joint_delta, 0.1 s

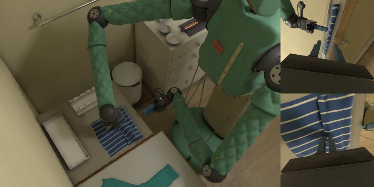R joints 73 41 -103 105 -98 75 -25, 649 -153 826, -21 0 -98, -98 -1 21, 10. L joints 38 14 -108 110 -53 -107 6, 477 -141 825, 100 1 -7, -7 1 -100, 41. Torso joints 795. Base. Camera 908 455 2224, -29 -44 -85, -84 55 0

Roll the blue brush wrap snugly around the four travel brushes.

R499499500499499500501500 L482500515483478520498500 T501 B500500500
